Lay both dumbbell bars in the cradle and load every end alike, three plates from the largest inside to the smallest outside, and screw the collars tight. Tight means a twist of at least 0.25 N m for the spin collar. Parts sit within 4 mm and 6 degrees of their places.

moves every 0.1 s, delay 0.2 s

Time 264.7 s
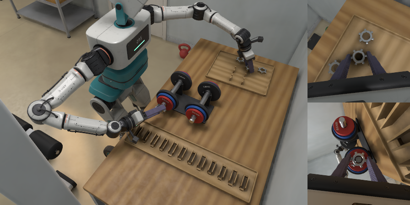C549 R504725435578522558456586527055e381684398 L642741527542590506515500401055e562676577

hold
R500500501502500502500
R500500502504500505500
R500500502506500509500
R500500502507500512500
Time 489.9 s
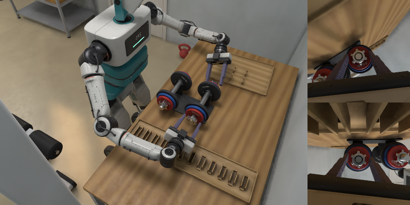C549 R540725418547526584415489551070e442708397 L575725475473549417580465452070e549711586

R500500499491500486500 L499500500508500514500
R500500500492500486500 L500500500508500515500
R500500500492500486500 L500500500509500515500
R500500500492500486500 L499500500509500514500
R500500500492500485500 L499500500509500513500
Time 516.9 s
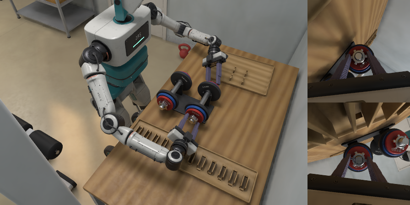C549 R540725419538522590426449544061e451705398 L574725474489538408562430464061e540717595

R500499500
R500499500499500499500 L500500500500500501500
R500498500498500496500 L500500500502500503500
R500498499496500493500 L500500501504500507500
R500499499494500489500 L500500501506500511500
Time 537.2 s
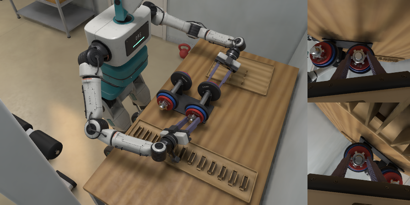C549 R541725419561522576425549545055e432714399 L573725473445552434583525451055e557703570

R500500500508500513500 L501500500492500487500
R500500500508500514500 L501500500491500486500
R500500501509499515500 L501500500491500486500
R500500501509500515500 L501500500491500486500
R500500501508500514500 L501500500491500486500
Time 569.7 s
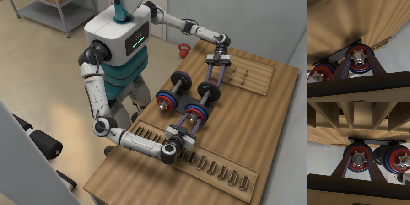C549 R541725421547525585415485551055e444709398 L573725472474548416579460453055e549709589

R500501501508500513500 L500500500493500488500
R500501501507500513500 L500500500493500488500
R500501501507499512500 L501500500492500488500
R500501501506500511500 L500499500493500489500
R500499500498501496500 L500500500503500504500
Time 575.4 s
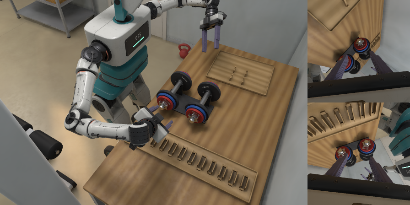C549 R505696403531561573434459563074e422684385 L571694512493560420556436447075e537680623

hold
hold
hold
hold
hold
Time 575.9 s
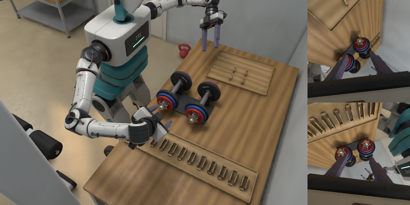C549 R505696403531562573434459563074e422684385 L571693512493560420556436447075e537680623

hold
hold
hold
hold
hold
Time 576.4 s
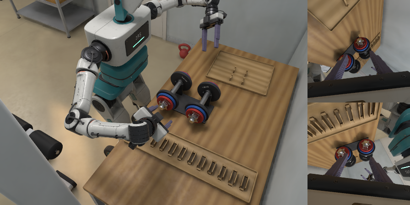C549 R505696403531561573434459563074e423684385 L571693512493560420556436447075e537680623

done
